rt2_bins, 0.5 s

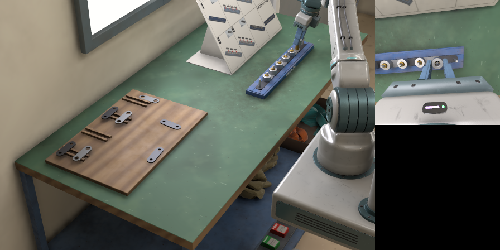R 442 -583 66, 23 -1 -97, -1 -100 1, 28. Base. Camera -254 1257 1058, 44 -69 -58, -85 -53 -2

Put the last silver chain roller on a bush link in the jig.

0 128 128 121 128 128 128 215 128 128 128
